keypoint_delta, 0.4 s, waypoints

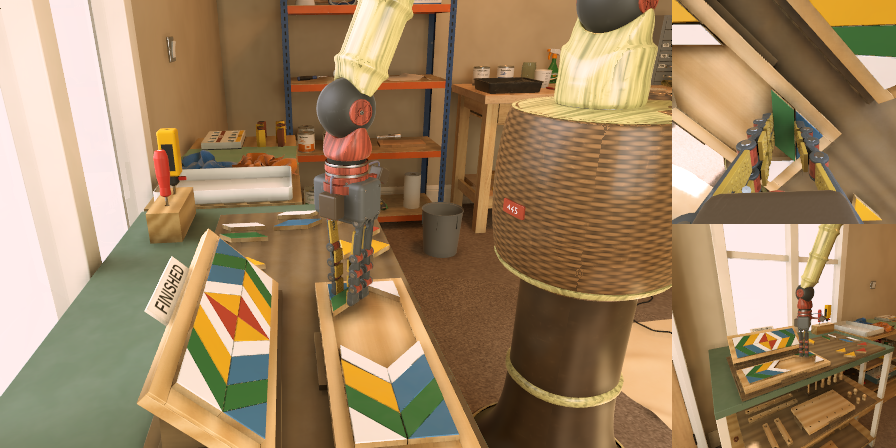R 14 385 711, 0 100 0, -78 0 63, 27. Base. Camera 445, 0 37 93, 100 1 0

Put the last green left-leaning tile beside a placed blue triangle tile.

R501501502493501504504500496 B500500500
